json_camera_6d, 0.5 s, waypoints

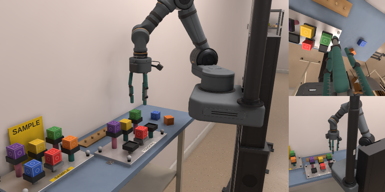R -19 19 1238, -1 96 29, -56 -24 79, 60. Base. Camera 543, 0 -96 -29
{"arm": {"position": [-0.019, 0.019, 1.238], "rotation": [-0.830, 0.153, -0.537, -0.558, -0.241, 0.794], "gripper": 0.060}, "base": [0.000, 0.000, 0.000]}

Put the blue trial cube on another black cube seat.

{"arm": {"position": [0.048, 0.005, 1.368], "rotation": [-0.607, 0.225, -0.762, -0.794, -0.181, 0.580], "gripper": 0.060}, "base": [0.000, 0.000, 0.000]}
